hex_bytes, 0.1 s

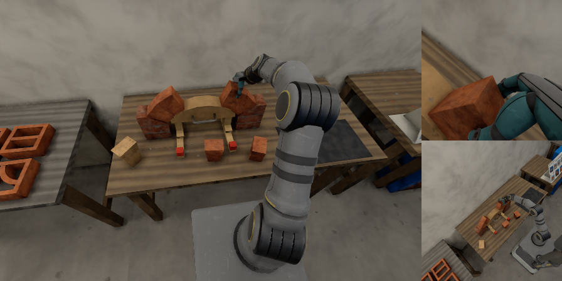R 110 534 637, -20 98 -1, -14 -2 99, 58, tips 13 5 105, 18 75 105, 3 76 105. Base. Head -8 55. Camera 772, 0 82 57, 100 0 0

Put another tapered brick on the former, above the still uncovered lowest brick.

8107FD77D8017F28001578007BA7FA8008537FA800848800800800800800800
